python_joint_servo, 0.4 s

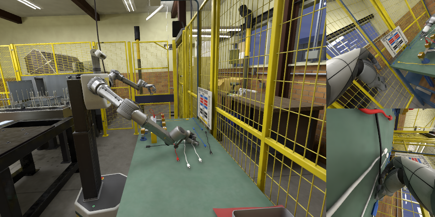R joints 45 61 -84 62 28 28 -18, 760 -445 856, 82 -6 -57, 10 99 3, 12, tips 16 30 122, 18 70 124, 7 47 80, -11 43 71. L joints 25 103 -55 102 15 29 68, 578 472 1112, 37 -31 -88, -67 56 -48, 12, tips 16 -30 123, 18 -71 124, 7 -47 80, -11 -44 71. Torso joints 793. Base. Camera 342 -1488 1369, 17 96 -22, 98 -18 -4
right.servo_j([0.784, 1.066, -1.464, 1.089, 0.488, 0.493, -0.308])
right.gripper.move(0.012)
right.move_thumb(0.016, 0.030, 0.122)
right.move_index(0.018, 0.070, 0.124)
right.move_middle(0.007, 0.047, 0.080)
right.move_ring(-0.011, 0.043, 0.071)
left.servo_j([0.439, 1.796, -0.957, 1.785, 0.269, 0.509, 1.179])
left.gripper.move(0.012)
left.move_thumb(0.016, -0.030, 0.123)
left.move_index(0.018, -0.071, 0.124)
left.move_middle(0.007, -0.047, 0.080)
left.move_ring(-0.011, -0.044, 0.071)
torso.move(0.793)
base.move(0.000, 0.000, 0.000)

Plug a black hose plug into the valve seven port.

right.servo_j([0.782, 1.060, -1.468, 1.080, 0.490, 0.498, -0.306])
right.gripper.move(0.003)
right.move_thumb(0.018, 0.036, 0.122)
right.move_index(0.019, 0.063, 0.124)
right.move_ring(-0.011, 0.044, 0.071)
left.servo_j([0.443, 1.795, -0.959, 1.783, 0.263, 0.508, 1.185])
left.move_thumb(0.016, -0.031, 0.122)
